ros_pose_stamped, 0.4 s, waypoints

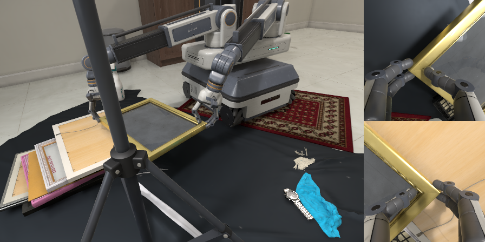R 50 -807 169, 19 -5 -98, -51 -86 -6, 29, tips 0 -21 143, 12 22 148, -12 27 148. L 330 -465 172, -14 -30 -95, -46 -82 33, 16, tips 0 7 141, 12 -27 148, -12 -24 148. Camera 959 -868 636, -76 38 -52, 48 88 -6
right_pose: {position: {x: 0.0500, y: -0.8072, z: 0.1687}, orientation: {x: -0.959, y: 0.265, z: -0.101, w: 0.002}}
right_gripper: {position: 0.0288}
right_thumb: {thumb_x: 0.0000, thumb_y: -0.0213, thumb_z: 0.1432}
right_index: {index_x: 0.0115, index_y: 0.0221, index_z: 0.1482}
right_middle: {middle_x: -0.0115, middle_y: 0.0271, middle_z: 0.1480}
left_pose: {position: {x: 0.3303, y: -0.4646, z: 0.1716}, orientation: {x: 0.955, y: -0.247, z: -0.029, w: 0.163}}
left_gripper: {position: 0.0158}
left_thumb: {thumb_x: 0.0000, thumb_y: 0.0072, thumb_z: 0.1411}
left_index: {index_x: 0.0115, index_y: -0.0272, index_z: 0.1478}
left_middle: {middle_x: -0.0115, middle_y: -0.0242, middle_z: 0.1477}

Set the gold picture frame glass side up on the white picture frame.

right_pose: {position: {x: -0.0107, y: -0.8310, z: 0.1687}, orientation: {x: -0.950, y: 0.295, z: -0.098, w: -0.001}}
right_gripper: {position: 0.0140}
right_thumb: {thumb_x: 0.0000, thumb_y: -0.0167, thumb_z: 0.1414}
right_index: {index_x: 0.0115, index_y: 0.0054, index_z: 0.1423}
right_middle: {middle_x: -0.0115, middle_y: 0.0081, middle_z: 0.1429}
left_pose: {position: {x: 0.2846, y: -0.5174, z: 0.1720}, orientation: {x: 0.944, y: -0.283, z: -0.042, w: 0.167}}
left_gripper: {position: 0.0008}
left_thumb: {thumb_x: 0.0000, thumb_y: 0.0061, thumb_z: 0.1408}
left_index: {index_x: 0.0115, index_y: -0.0087, index_z: 0.1427}
left_middle: {middle_x: -0.0115, middle_y: -0.0070, middle_z: 0.1421}
